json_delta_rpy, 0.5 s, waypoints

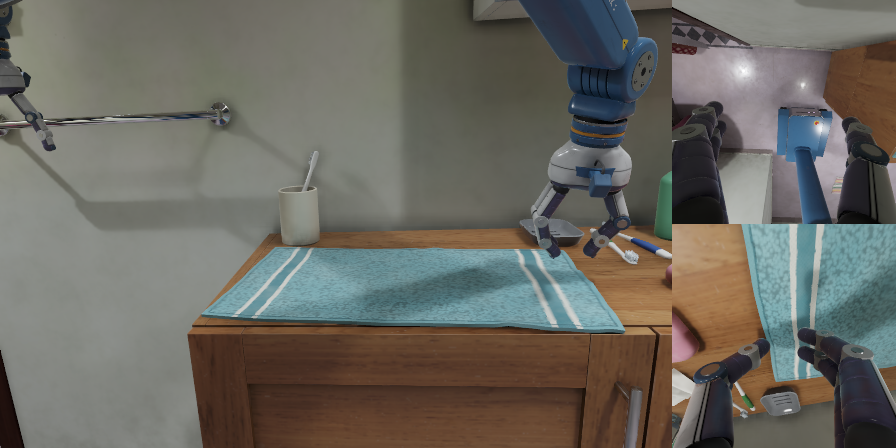R 503 -704 61, 22 4 -98, 14 99 7, 30, tips 0 -24 145, 12 23 146, -12 23 147. L 659 225 220, 0 0 -100, 0 -100 0, 126, tips 0 75 145, 12 -74 147, -12 -74 147. Camera -153 -452 267, 96 11 -25, 10 -99 -5

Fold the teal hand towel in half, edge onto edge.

{"right": {"position": {"x": 0.1, "y": -2.4, "z": -39.7}, "rotation": {"roll": 0.0, "pitch": 0.1, "yaw": 0.0}, "thumb": {"thumb_x": 0.0, "thumb_y": 0.4, "thumb_z": 0.4}, "index": {"index_x": 0.0, "index_y": 0.8, "index_z": -0.1}, "middle": {"middle_x": 0.0, "middle_y": 0.4, "middle_z": -0.2}}, "left": {"position": {"x": 0.1, "y": 0.0, "z": -0.1}, "rotation": {"roll": 0.0, "pitch": -0.1, "yaw": 0.0}}}
